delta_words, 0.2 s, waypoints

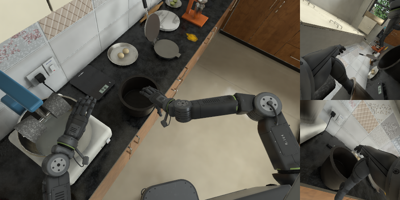R 85 726 379, -21 95 22, -67 -31 67, 81, tips 13 -31 89, 18 110 90, 3 111 90, -11 111 87, -25 103 72. L -161 630 270, 14 61 78, -31 78 -55, 81, tips 4 30 89, 18 -110 90, 3 -111 91, -11 -111 88, -26 -105 70. Camera 906, 10 87 48, 99 -11 0

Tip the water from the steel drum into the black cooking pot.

R right 1 up 1 tipaway 0t501501500i500499501m500500500r500500500l499501498 L right 27 down 1 near 3 cw 1t511502500i500501500m500500500r500500500l500500500
